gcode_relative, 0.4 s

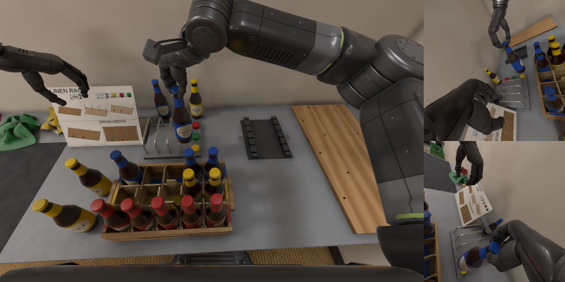R 461 100 1150, 6 5 -100, 71 70 8, 18, tips 16 31 124, 22 64 125, 3 64 126, -13 58 121, -27 61 109. L 443 381 1144, 5 -7 -100, -57 82 -9, 40, tips 15 -19 125, 21 -74 125, 4 -74 126, -13 -75 122, -28 -76 110. Base. Head 0 52. Camera 74 3 1426, 61 0 -79, 0 -100 0

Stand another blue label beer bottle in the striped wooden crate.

T1 G91 G1 X-63.8 Y32.6 Z-0.2 A-0.9 B-0.4 C8.6 S4.0
T2 G91 G1 X0.2 Y0.3 Z-0.2 A0.0 B0.0 C0.0 S40.2
